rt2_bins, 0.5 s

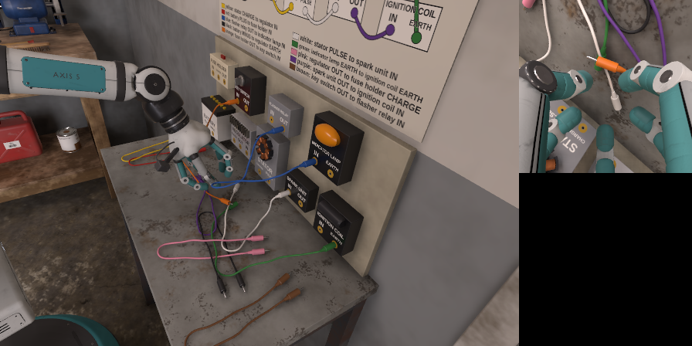R 596 -212 80, 33 -38 -87, 57 81 -14, 48, tips 0 -32 147, 31 -10 146, 19 26 146, -19 26 147, -30 -10 146. Base. Camera 216 -711 553, 59 55 -59, 71 -70 5

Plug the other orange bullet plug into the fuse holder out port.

0 129 125 122 83 174 159 178 128 128 128 128 128 128 128 128 128 128 128 128 128 128 128 128 128 128
